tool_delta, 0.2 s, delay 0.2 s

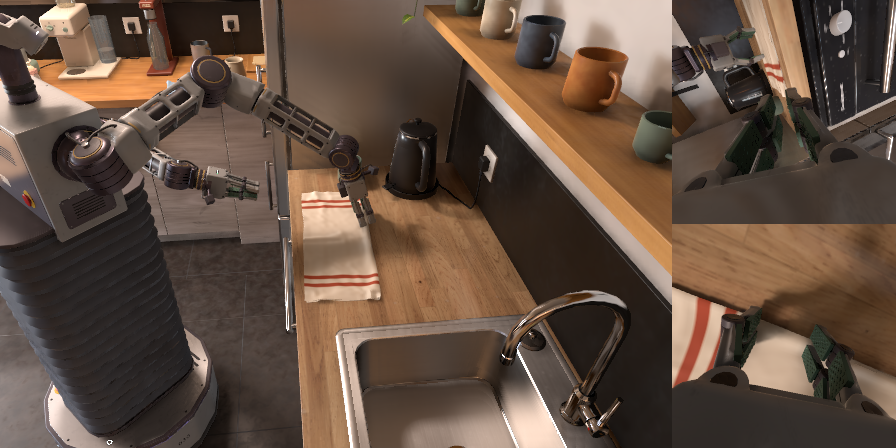R 93 875 1193, 28 96 6, 21 0 -98, 65. L -257 845 1272, 95 30 10, -30 95 -4, 17. Camera 898, 1 61 79, 100 -1 0

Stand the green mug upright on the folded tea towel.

R511497458500501498499 L500500501
